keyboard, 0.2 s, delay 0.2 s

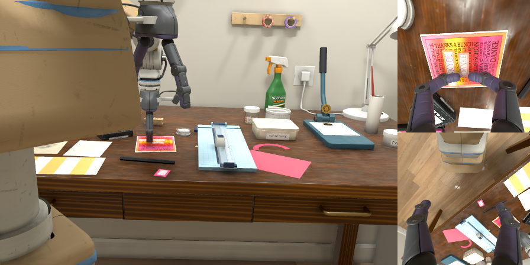R -72 121 639, 0 100 0, -72 0 70, 126, tips 0 -74 146, 0 74 147. L -129 328 994, 0 100 0, 11 0 -99, 13, tips 0 16 131, 0 -14 131. Camera 336, 1 29 96, 100 -3 0

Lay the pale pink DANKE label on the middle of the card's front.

L> x13
